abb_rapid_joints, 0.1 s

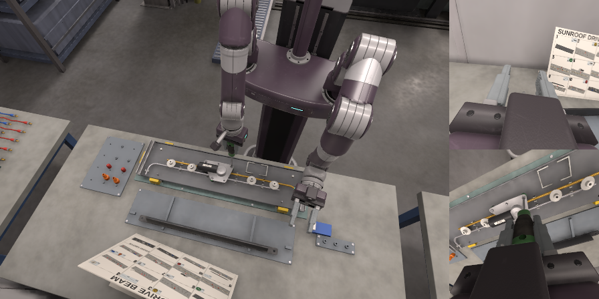R joints -19 13 35 114 -1 19 -160, 341 -92 216, 0 0 -100, 0 100 0, 31. L joints 3 37 66 89 0 -97 0, 506 214 219, 100 6 -7, 6 -100 0, 45. Torso joints 886. Base. Camera 768 104 1015, -44 -23 -87, -43 90 -2
T_ROB_R: MoveAbsJ [-19.2,13.2,34.9,113.5,-0.6,18.5,-160.0], vmax, fine, tool0;
T_ROB_R: g_MoveTo 31.4;
T_ROB_L: MoveAbsJ [3.2,37.0,66.0,88.5,0.1,-97.4,0.0], vmax, fine, tool0;
T_ROB_L: g_MoveTo 44.9;
Set_torso [886.1];
Set_base [0.0,0.0,0.0];

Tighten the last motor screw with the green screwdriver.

T_ROB_R: MoveAbsJ [-19.2,13.8,35.2,113.2,-0.5,18.1,-153.7], vmax, fine, tool0;
T_ROB_R: g_MoveTo 0.2;
Set_base [0.1,0.2,0.0];
